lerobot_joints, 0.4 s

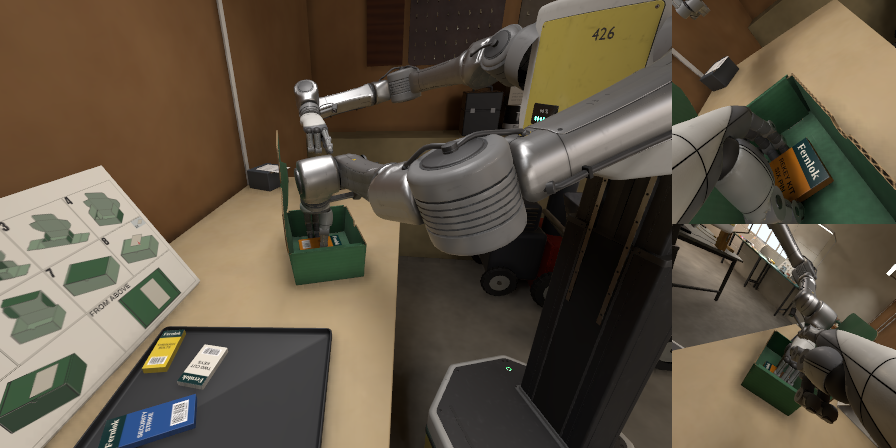R joints 30 77 -37 78 -46 81 84, 525 -416 1022, -1 24 -97, 0 97 24, 0, tips 30 105 101, 29 155 105, 5 37 83, -10 34 77. L joints 68 15 -79 86 73 -45 -8, 563 -191 871, 0 0 -100, 0 100 0, 54, tips 13 -15 134, 25 -84 135, 7 -85 135, -11 -85 132. Torso joints 783. Camera 636 527 1263, -14 -89 -43, -98 17 -4
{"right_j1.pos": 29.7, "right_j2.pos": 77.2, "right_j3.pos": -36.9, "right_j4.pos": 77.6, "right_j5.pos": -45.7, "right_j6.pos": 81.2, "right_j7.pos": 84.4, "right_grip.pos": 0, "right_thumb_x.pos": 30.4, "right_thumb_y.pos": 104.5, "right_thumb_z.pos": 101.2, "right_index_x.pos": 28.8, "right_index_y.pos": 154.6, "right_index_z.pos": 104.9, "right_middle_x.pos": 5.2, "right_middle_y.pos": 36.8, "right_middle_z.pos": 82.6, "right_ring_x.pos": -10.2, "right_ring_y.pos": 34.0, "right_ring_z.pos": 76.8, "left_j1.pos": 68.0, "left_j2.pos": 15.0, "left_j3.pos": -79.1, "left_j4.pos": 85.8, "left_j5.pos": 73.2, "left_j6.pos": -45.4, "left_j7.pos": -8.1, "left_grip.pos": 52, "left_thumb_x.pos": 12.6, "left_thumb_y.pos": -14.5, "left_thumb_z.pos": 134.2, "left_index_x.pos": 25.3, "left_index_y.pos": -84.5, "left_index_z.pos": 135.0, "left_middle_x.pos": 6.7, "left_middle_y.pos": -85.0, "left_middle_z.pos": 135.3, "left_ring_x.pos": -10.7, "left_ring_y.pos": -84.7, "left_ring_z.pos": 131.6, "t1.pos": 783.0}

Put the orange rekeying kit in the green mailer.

{"right_j1.pos": 29.7, "right_j2.pos": 77.1, "right_j3.pos": -37.0, "right_j4.pos": 77.5, "right_j5.pos": -45.7, "right_j6.pos": 81.3, "right_j7.pos": 84.3, "right_grip.pos": 0, "right_thumb_x.pos": 30.1, "right_thumb_y.pos": 104.6, "right_thumb_z.pos": 101.3, "right_index_x.pos": 28.8, "right_index_y.pos": 154.4, "right_index_z.pos": 105.0, "right_middle_x.pos": 5.2, "right_middle_y.pos": 36.5, "right_middle_z.pos": 83.3, "right_ring_x.pos": -10.4, "right_ring_y.pos": 33.6, "right_ring_z.pos": 77.3, "left_j1.pos": 67.7, "left_j2.pos": 14.8, "left_j3.pos": -79.2, "left_j4.pos": 85.5, "left_j5.pos": 73.0, "left_j6.pos": -45.2, "left_j7.pos": -8.3, "left_grip.pos": 38, "left_thumb_x.pos": 11.7, "left_thumb_y.pos": -25.6, "left_thumb_z.pos": 133.2, "left_index_x.pos": 24.8, "left_index_y.pos": -78.9, "left_index_z.pos": 134.3, "left_middle_x.pos": 6.6, "left_middle_y.pos": -82.6, "left_middle_z.pos": 134.1, "left_ring_x.pos": -11.4, "left_ring_y.pos": -81.7, "left_ring_z.pos": 130.7, "t1.pos": 783.1}
